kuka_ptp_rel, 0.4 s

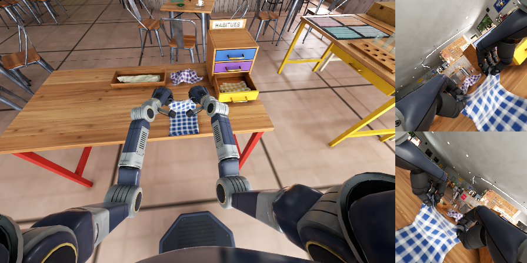R joints -28 33 27 70 15 -34 -32, 694 -40 131, 52 18 -83, 78 28 55, 0, tips 17 47 121, 23 59 126, 5 58 126, -13 52 122, -27 54 109. L joints 0 31 -9 71 24 -32 -20, 697 78 132, 52 -19 -83, -78 29 -56, 0, tips 17 -44 122, 19 -56 126, 4 -52 124, -12 -48 121, -27 -49 110. Torso joints 591. Base. Head -6 54. Camera 107 -7 662, 58 -6 -81, -10 -100 0

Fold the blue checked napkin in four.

R: PTP_REL {A1 -2.80, A2 -6.79, A3 -0.03, A4 5.51, A5 1.69, A6 2.92, A7 1.52}
L: PTP_REL {A1 0.74, A2 -6.61, A3 -0.37, A4 5.71, A5 0.63, A6 1.74, A7 -1.14}
